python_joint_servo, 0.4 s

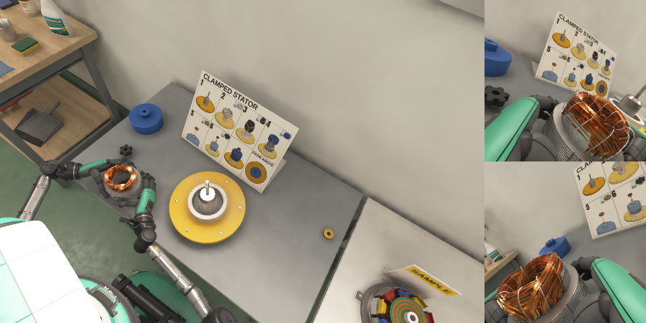R joints 36 11 -77 103 -24 -37 130, 370 260 52, 4 94 -35, 100 0 10, 96, tips 15 -20 119, 21 113 120, 4 114 121, -12 114 117, -28 110 98. L joints -16 23 34 107 106 -75 -6, 370 305 51, 3 -94 -35, -99 0 -11, 96, tips 15 20 119, 21 -112 120, 4 -115 120, -12 -113 118, -28 -110 98. Torso joints 264. Base. Camera 202 -225 932, 48 21 -85, 54 -84 10
right.servo_j([0.625, 0.195, -1.351, 1.803, -0.419, -0.641, 2.268])
right.gripper.move(0.096)
right.move_thumb(0.015, -0.020, 0.119)
right.move_index(0.021, 0.113, 0.120)
right.move_middle(0.004, 0.114, 0.121)
right.move_ring(-0.012, 0.114, 0.117)
right.move_little(-0.028, 0.110, 0.098)
left.servo_j([-0.279, 0.404, 0.598, 1.860, 1.851, -1.318, -0.097])
left.gripper.move(0.096)
left.move_thumb(0.015, 0.020, 0.119)
left.move_index(0.021, -0.112, 0.120)
left.move_middle(0.004, -0.115, 0.120)
left.move_ring(-0.012, -0.113, 0.118)
left.move_little(-0.028, -0.110, 0.098)
torso.move(0.264)
base.move(0.000, 0.000, 0.000)

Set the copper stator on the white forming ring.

right.servo_j([0.623, 0.175, -1.351, 1.790, -0.423, -0.645, 2.264])
right.move_thumb(0.015, -0.015, 0.122)
right.move_middle(0.004, 0.106, 0.125)
right.move_ring(-0.012, 0.106, 0.122)
right.move_little(-0.028, 0.102, 0.104)
left.servo_j([-0.285, 0.395, 0.590, 1.878, 1.842, -1.307, -0.092])
left.move_thumb(0.015, 0.015, 0.122)
left.move_index(0.022, -0.112, 0.121)
left.move_middle(0.004, -0.107, 0.125)
left.move_ring(-0.012, -0.105, 0.122)
left.move_little(-0.028, -0.102, 0.103)
